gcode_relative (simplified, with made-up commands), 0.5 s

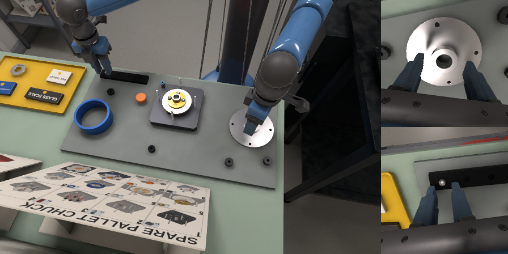R 429 -402 55, 0 1 -100, -18 98 1, 25. L 486 117 56, 0 0 -100, 97 -26 0, 65. Base. Camera 853 40 659, -44 -14 -89, -29 96 -1

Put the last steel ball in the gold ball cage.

T1 G91 G1 X0.2 Y-1.9 Z-4.4 A-0.2 B-0.3 C-0.3 S25.2
